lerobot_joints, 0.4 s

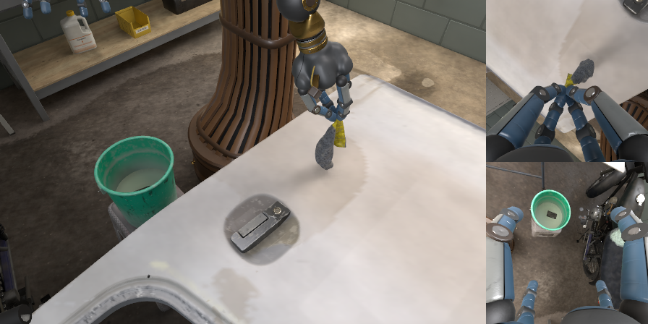R joints 28 70 -61 119 70 -99 119, 638 35 1153, 29 38 -88, 76 -65 -3, 195, tips 0 -110 179, 109 0 179, 0 109 179, -109 0 179. L joints 103 116 -111 117 -91 77 2, 331 743 1036, -23 30 -93, 96 -11 -27, 0, tips 0 10 180, 12 -2 180, 2 -10 181, -8 -1 182. Torso joints 331. Camera 908 1099 1599, -42 -52 -75, -75 66 -4
{"right_j1.pos": 28.2, "right_j2.pos": 69.9, "right_j3.pos": -61.0, "right_j4.pos": 119.1, "right_j5.pos": 69.6, "right_j6.pos": -99.0, "right_j7.pos": 119.4, "right_grip.pos": 100, "right_thumb_x.pos": 0.0, "right_thumb_y.pos": -109.6, "right_thumb_z.pos": 178.9, "right_index_x.pos": 109.4, "right_index_y.pos": -0.1, "right_index_z.pos": 179.0, "right_middle_x.pos": 0.0, "right_middle_y.pos": 109.4, "right_middle_z.pos": 179.0, "right_ring_x.pos": -109.4, "right_ring_y.pos": -0.1, "right_ring_z.pos": 179.0, "left_j1.pos": 103.5, "left_j2.pos": 116.0, "left_j3.pos": -110.9, "left_j4.pos": 117.3, "left_j5.pos": -90.6, "left_j6.pos": 76.6, "left_j7.pos": 2.2, "left_grip.pos": 0, "left_thumb_x.pos": 0.0, "left_thumb_y.pos": 10.0, "left_thumb_z.pos": 180.0, "left_index_x.pos": 12.2, "left_index_y.pos": -1.7, "left_index_z.pos": 180.5, "left_middle_x.pos": 1.5, "left_middle_y.pos": -9.8, "left_middle_z.pos": 181.2, "left_ring_x.pos": -7.8, "left_ring_y.pos": -0.5, "left_ring_z.pos": 182.2, "t1.pos": 330.5}

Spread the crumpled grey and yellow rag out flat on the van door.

{"right_j1.pos": 28.3, "right_j2.pos": 69.8, "right_j3.pos": -61.0, "right_j4.pos": 119.2, "right_j5.pos": 69.6, "right_j6.pos": -99.0, "right_j7.pos": 119.4, "right_grip.pos": 100, "right_thumb_x.pos": 0.0, "right_thumb_y.pos": -109.6, "right_thumb_z.pos": 178.9, "right_index_x.pos": 109.3, "right_index_y.pos": -0.1, "right_index_z.pos": 179.0, "right_middle_x.pos": 0.0, "right_middle_y.pos": 109.3, "right_middle_z.pos": 179.0, "right_ring_x.pos": -109.3, "right_ring_y.pos": -0.1, "right_ring_z.pos": 179.0, "left_j1.pos": 97.9, "left_j2.pos": 114.0, "left_j3.pos": -111.3, "left_j4.pos": 108.5, "left_j5.pos": -92.2, "left_j6.pos": 76.0, "left_j7.pos": -4.9, "left_grip.pos": 0, "left_thumb_x.pos": 0.0, "left_thumb_y.pos": -19.0, "left_thumb_z.pos": 159.9, "left_index_x.pos": -28.9, "left_index_y.pos": -0.3, "left_index_z.pos": 149.2, "left_middle_x.pos": -0.1, "left_middle_y.pos": 31.4, "left_middle_z.pos": 148.0, "left_ring_x.pos": 35.2, "left_ring_y.pos": 0.3, "left_ring_z.pos": 148.3, "t1.pos": 330.5}
